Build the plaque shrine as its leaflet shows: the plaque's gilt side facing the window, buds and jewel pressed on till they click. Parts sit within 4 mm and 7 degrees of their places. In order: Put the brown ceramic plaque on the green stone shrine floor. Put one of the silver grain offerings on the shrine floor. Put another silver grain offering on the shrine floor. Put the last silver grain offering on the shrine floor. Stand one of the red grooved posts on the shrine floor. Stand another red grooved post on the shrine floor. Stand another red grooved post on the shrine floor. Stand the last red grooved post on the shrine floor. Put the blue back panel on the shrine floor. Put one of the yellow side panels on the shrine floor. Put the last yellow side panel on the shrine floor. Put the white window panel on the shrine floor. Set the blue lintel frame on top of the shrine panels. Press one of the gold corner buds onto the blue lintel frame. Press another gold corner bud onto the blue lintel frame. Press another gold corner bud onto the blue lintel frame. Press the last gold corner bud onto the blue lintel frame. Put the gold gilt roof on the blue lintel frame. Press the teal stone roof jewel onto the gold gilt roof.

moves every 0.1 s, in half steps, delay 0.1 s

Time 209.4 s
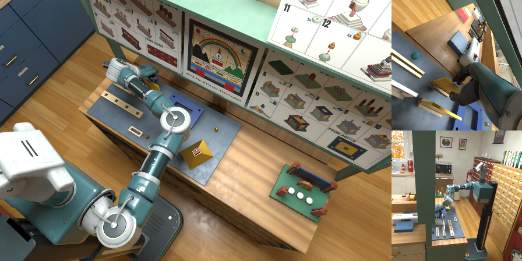C567 R438734407517598489554500584026t515526624i524568625m506567625r490540566l479539559e473684330

R499500499
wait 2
R496498499t500505500i500495500m501495500
hold
R496498499t500505500i500495500m500495500
Rt500504500i500494500m500494500
Rt500504500i500495500m500495500
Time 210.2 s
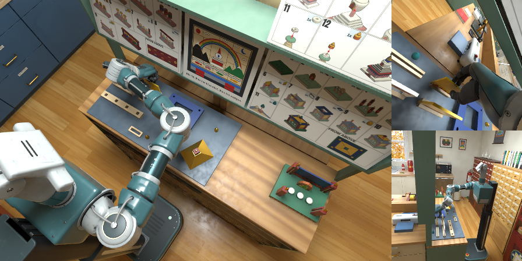C567 R437734407517598489554500584017t515531624i524563625m507562625r490540566l479539559e473684331

R499500499t500504500i500494500m500495500
Rt500504500i500494500m500494500
Rt500504500i500494500m500494500
Rt500505500i499494500m500494500
Rt500501499i499498499m500499499
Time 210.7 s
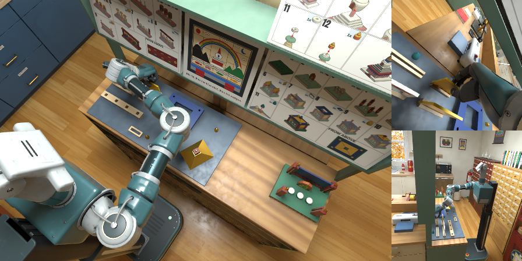C567 R437734407517598489554500584004t515536625i524555626m506554626r490540566l479539559e473684331

Rt500506498i499497498m500498498
Rt501510496i499496497m499496497r500500497l500500498
Rt501511496i499496498l501500497
Rt501510497r500500497
R499496499i499495499m500495498r500500497l501501497
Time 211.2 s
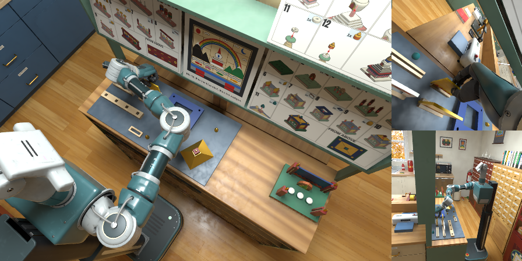C567 R437735407517598489554500584001t515537624i524553625m506553625r490540564l479539558e473684331

R499486499r500500497
R499474499l500500498
R498470496501500499500r500500497l500500498
R497472494504500496500
R495478490508500494500r500501497l500501498
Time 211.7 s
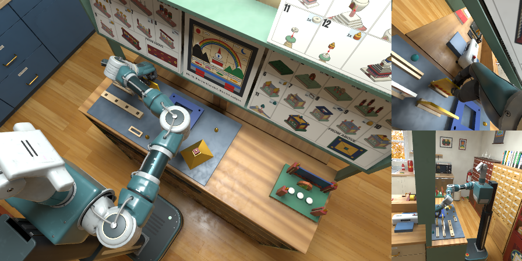C567 R437730407518598489554500584001t515537624i524553626m507553625r490540560l479539554e473682331

R495484487512500493500
R498486484514500491500e514486494
R499486483515500490500r499501499l500501499
R501486482517500488500
R504490479518500487500
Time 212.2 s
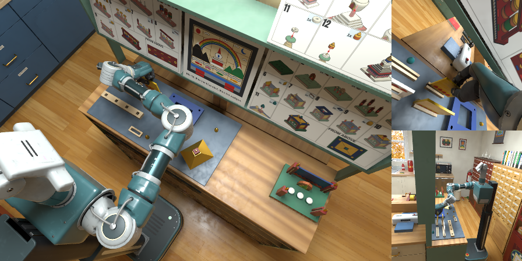C567 R437726405524597500553487584001t515537624i524553626m507553625r490541557l479540552e476679330

R506488479519500485500r500502499l500501499
R512486476518500487500
R526480464512496490500
R544476448504488493500
R570470431494482495500
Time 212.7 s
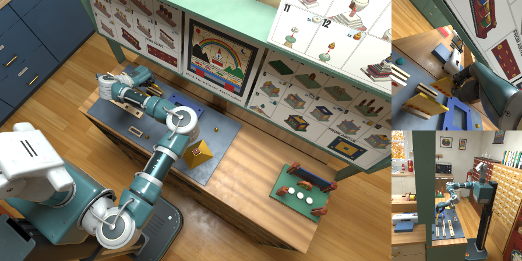C567 R440722399535593515550468581001t515537624i524553626m507553625r490543556l478542551e482677327

R588466421486476500500
R601466416479470505500e614460384
R606472413475466506500e612460363
R608472414475464509500e598468345
R608472417476462511500
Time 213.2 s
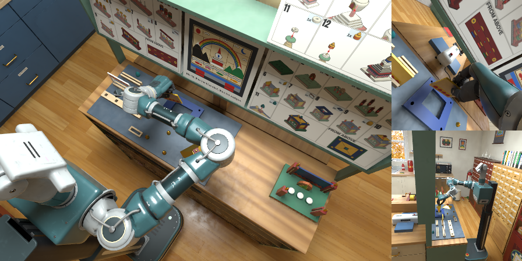C567 R464715379531594511530480593001t515537624i524553626m507553625r490543556l478542551e509670302

R608474417478458509500
R608470420483456509500
R608474417489456506500e526502338
R608474414494456503500
R608474414499456501500
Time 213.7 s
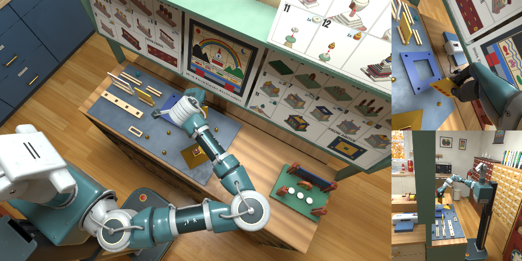C567 R492709358521598504494497600001t515537624i524553626m507553625r490543556l478542551e524668260

R606476416500456500500
R608474417500456500500
R606474416500454500500
R608476414500454500500
R608476414500456500500
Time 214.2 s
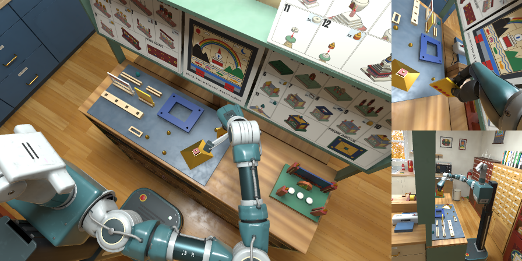C567 R521702336517598511456497590001t515537624i524553626m507553625r490543556l478542551e522671231

R606474416500458500500e494496486
R606476416499460499500e499488501
R605476417499464499500e505492518
R601480419499466499500e510494534
R591486426499470499500e511490543
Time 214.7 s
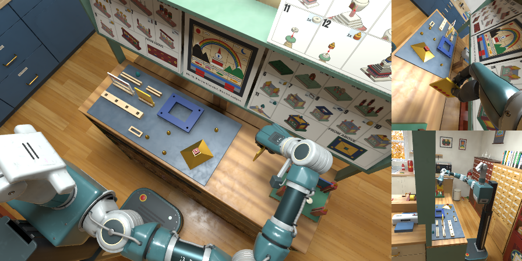C567 R549696315511598518428496569001t515537624i524553626m507553625r490543556l478542551e521671228

R580492435499476499500
R565498448496482499500
R550502459496486499500
R534506472
R522510479
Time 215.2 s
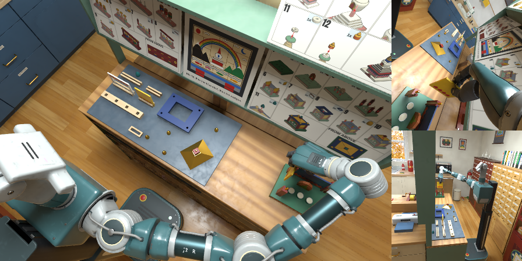C567 R570694299507598520416495553001t515537624i524553626m507553625r490543556l478542551e523668239

R512514487
R505516491
R501516496
R499512499
hold
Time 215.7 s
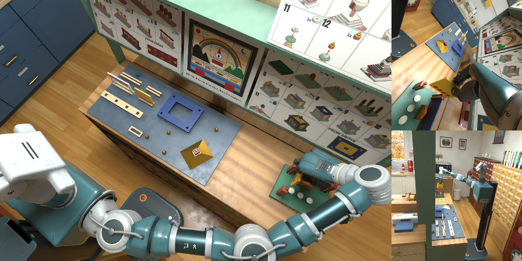C567 R574698296507598519415496552001t515537624i524553626m507553625r490543556l478542551e524668242

R494502500
hold
hold
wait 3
R492498500
hold
